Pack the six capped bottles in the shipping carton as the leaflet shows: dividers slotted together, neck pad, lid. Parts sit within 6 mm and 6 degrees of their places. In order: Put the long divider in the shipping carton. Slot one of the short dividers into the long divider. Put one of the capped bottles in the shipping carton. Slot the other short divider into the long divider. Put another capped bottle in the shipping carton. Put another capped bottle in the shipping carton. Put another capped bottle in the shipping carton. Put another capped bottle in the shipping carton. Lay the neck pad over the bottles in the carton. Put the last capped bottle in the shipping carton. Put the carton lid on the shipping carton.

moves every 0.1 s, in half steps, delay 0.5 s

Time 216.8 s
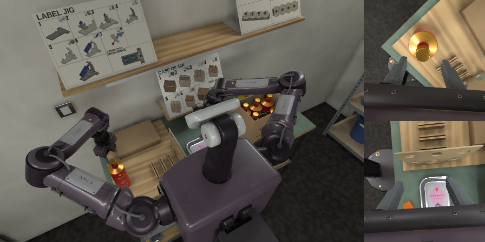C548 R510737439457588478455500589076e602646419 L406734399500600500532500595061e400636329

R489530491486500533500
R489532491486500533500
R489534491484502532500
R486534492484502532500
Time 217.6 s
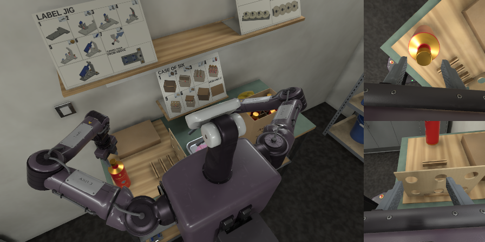C548 R504750435423550460454500589076e607665418 L406738398500600500531500595061e399640329

R489532491489502526500
R489530491489500521500
R489528491491500516500
R491524492495502511500
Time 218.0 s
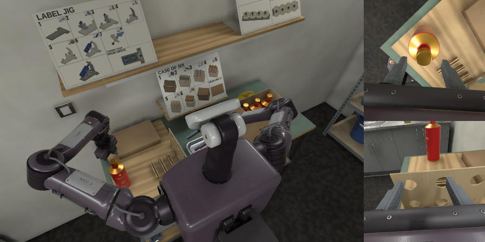C548 R501759433413521455454500589076e601684417 L406738399500600500531500595061e399640329

R490518493
R490514493499500502500
R492508494
R493506495
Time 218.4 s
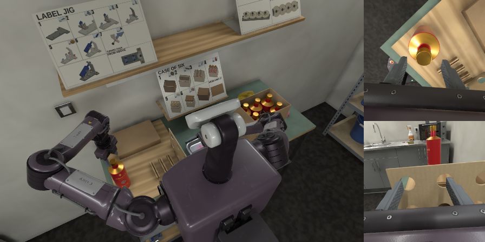C548 R499766432411503454454500589076e593700413 L406738398500600500531500595061e399640329

R495504496
R498502495
hold
hold
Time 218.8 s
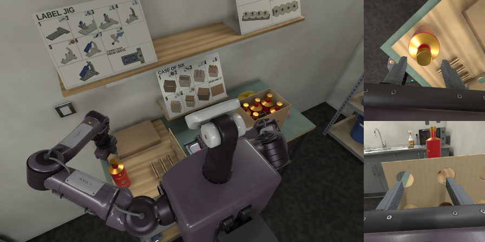C548 R497770431411500454454500589076e590704411 L406738398500600500531500595061e399640329

hold
hold
hold
hold
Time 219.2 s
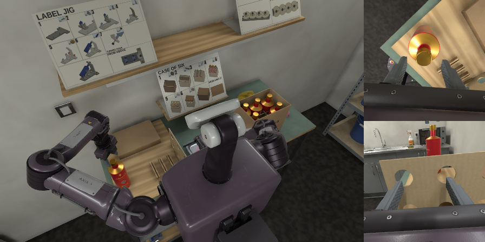C548 R496771430411500454454500589076e589705411 L406738398500600500531500595061e399640329

hold
R497498497 L502500496
R493496497 L500504496
R487494495 L500512496
R486494492 L502516496
R484496491 L501522498
R484498491 L501524498
R484498491 L502526496
R486498492 L502524496e499522513
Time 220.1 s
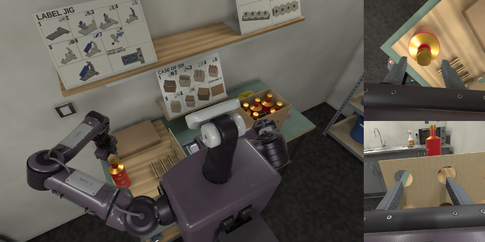C548 R494771430411500455455500589076e588705411 L405738398500600500531500595061e399641329

R489498491 L502520496
R492498492 L502518496500500500500e500522511
R495498496 L499514497
R497498497 L501508498
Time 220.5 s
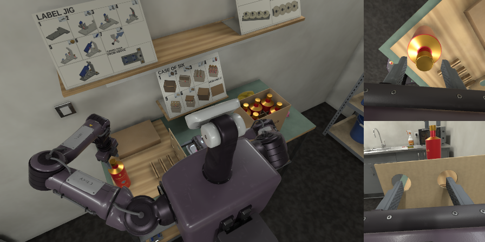C548 R491770429411500454454500589076e587705411 L405743398500600500531500595061e399643330

hold
hold
hold
hold
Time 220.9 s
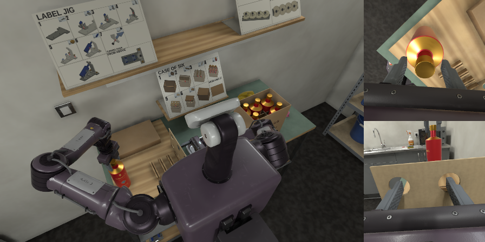C548 R489770427411500454454500589076e586705411 L405748398500600500531500595061e398647331

hold
R501498498500502500460 L501498498500500500460
R501498498500502500460 L501498498500500500460
R501498498500500500460 L502498496500500500460
hold
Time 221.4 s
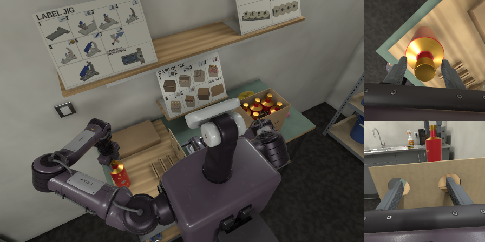C548 R488770427411500454454500589076e586705411 L405749398500600500531500595061e398648331

R502498496500500500460 L501498498500500500460
R502498496500500500460 L501500498500500500468
R501498498500500500490
R501498498500500500490
R501498498500500500490
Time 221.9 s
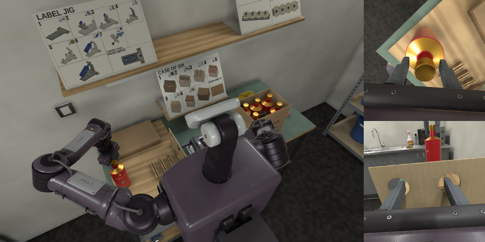C548 R488770427411500455455500589061e586705411 L405749398500600500531500595046e398648331

hold
hold
hold
hold
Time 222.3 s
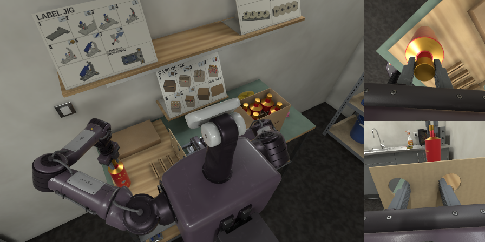C548 R488770427411500455455500589049e586705411 L405749398500600500531500595032e398648331

hold
R501496498 L502496496
R501494498 L500494496
R502488496 L499490497
R503484497 L501486498
R503482499 L503478499
R502482496 L503476499
R502480496 L503472499
R502480496 L503472497
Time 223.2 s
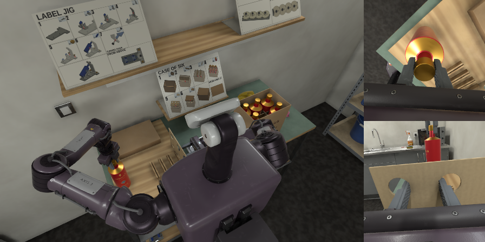C548 R488770427411500455455501589049e586705411 L405749398500600500531500595032e398648330

R502480496 L501476498
R503480499 L501478498
R503482499 L501478498
R503484497 L503482499
